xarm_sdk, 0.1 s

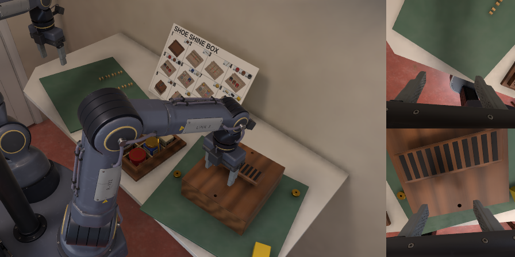R 407 -327 1064, 0 0 -100, -6 -100 -1, 74. L 356 406 1119, 0 0 -100, 26 -96 0, 80. Base. Camera -108 -627 1825, 55 44 -71, 66 -75 5
right.set_servo_cartesian([407.2, -326.6, 1064.4, -179.7, -0.1, -3.4])
right.set_gripper_position(572)
left.set_servo_cartesian([355.5, 406.5, 1119.3, -180.0, 0.1, 15.2])
left.set_gripper_position(621)
base.move(0.0, 0.0, 0.0)

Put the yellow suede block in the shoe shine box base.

right.set_servo_cartesian([393.7, -381.0, 1059.0, -179.8, -0.1, -19.0])
left.set_servo_cartesian([355.6, 406.3, 1119.4, -179.9, 0.1, 15.2])
base.move(0.0, -0.1, 0.0)
